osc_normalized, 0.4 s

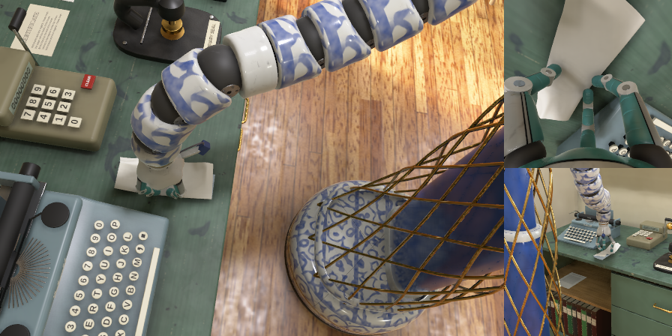R 695 127 805, 1 0 -100, -7 100 0, 39, tips 0 -52 147, 13 8 147, -13 8 147. Camera 575 457 1664, -6 -43 -90, -99 -11 12

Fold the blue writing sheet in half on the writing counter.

[0.002, -0.015, -0.063, -0.006, -0.002, 0.000, 0.44, 0.000, 0.000, 0.000, 0.000, 0.000, 0.000, 0.000, 0.000, 0.000]
